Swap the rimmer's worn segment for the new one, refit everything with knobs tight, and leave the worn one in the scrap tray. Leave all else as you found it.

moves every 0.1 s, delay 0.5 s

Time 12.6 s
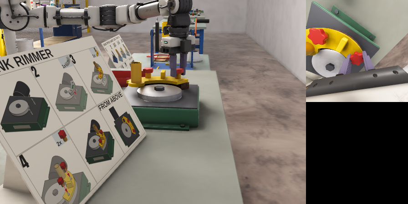C517 R521564531499600501564500577031e460521594

R499500500500441499500
R499500500500441499500e501470510
R499500500500441499500
R500500500500440499500e500480506
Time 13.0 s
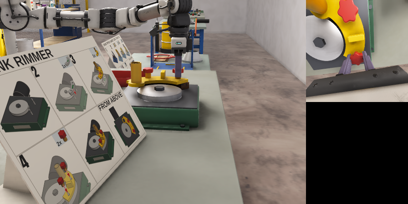C517 R521564531500600500486500599032e459524594

R500500500500441499500
R500500499500445499514e500499501
R500500499500464499500
R500500499500485499500
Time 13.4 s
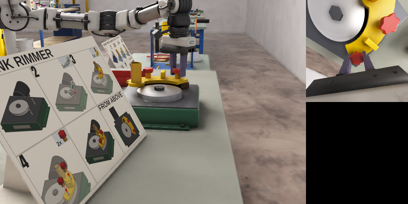C517 R521564531500600500417500556032e460518595

hold
hold
hold
R500500501500504500500
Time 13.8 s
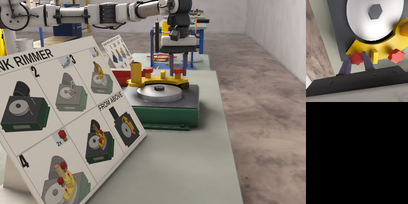C517 R521563531500600500402500478031e460517595

R500500501500524500500
R500500500500547500500e500498501
R500500500500560500500
R500499500501562500500
